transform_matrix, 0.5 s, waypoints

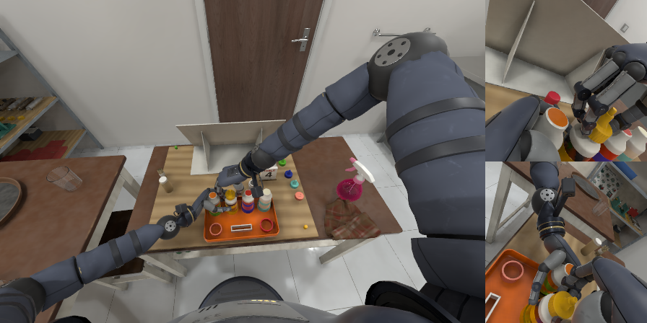R 442 10 140, 0 0 -100, 14 99 0, 27, tips 15 24 124, 24 67 125, 6 66 125, -10 43 56, -22 42 51. L 447 23 87, 1 -93 -36, -100 -1 0, 40, tips 16 -13 124, 21 -68 125, 4 -67 125, -12 -63 122, -27 -65 109. Base. Camera 127 -7 701, 63 -6 -77, -9 -100 0
right matrix: -0.990 0.139 -0.003 0.442 0.139 0.990 0.000 0.010 0.003 0.000 -1.000 0.140; gripper: 0.027; thumb: 0.015 0.024 0.124; index: 0.024 0.067 0.125; middle: 0.006 0.066 0.125; ring: -0.010 0.043 0.056; little: -0.022 0.042 0.051
left matrix: 0.006 -1.000 0.010 0.447 -0.359 -0.012 -0.933 0.023 0.933 0.002 -0.359 0.087; gripper: 0.040; thumb: 0.016 -0.013 0.124; index: 0.021 -0.068 0.125; middle: 0.004 -0.067 0.125; ring: -0.012 -0.063 0.122; little: -0.027 -0.065 0.109
base: 0.000 0.000 0.000

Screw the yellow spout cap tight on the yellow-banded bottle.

right matrix: -0.990 0.140 -0.002 0.442 0.140 0.990 0.000 0.010 0.002 0.000 -1.000 0.140; gripper: 0.013; thumb: 0.018 0.051 0.115; index: 0.022 0.052 0.121; middle: 0.005 0.053 0.120; ring: -0.010 0.042 0.056; little: -0.021 0.042 0.051
left matrix: 0.006 -1.000 0.009 0.446 -0.359 -0.011 -0.933 0.022 0.933 0.002 -0.359 0.087; gripper: 0.022; thumb: 0.016 -0.030 0.122; index: 0.020 -0.053 0.122; middle: 0.004 -0.055 0.123; ring: -0.012 -0.056 0.121; little: -0.027 -0.060 0.109
